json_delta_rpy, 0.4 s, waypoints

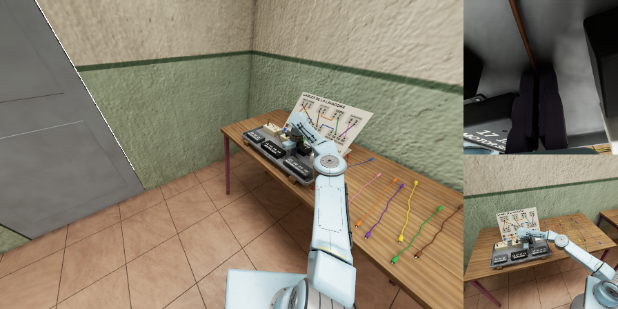R 730 -126 48, -16 -8 -98, 45 -89 0, 2. Base. Camera 24 190 620, 76 5 -64, 6 -100 0

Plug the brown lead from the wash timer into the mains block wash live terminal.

{"arm": {"position": {"x": 2.0, "y": 0.8, "z": -1.0}, "rotation": {"roll": 0.5, "pitch": -0.5, "yaw": 0.5}, "grip": 0.00}}
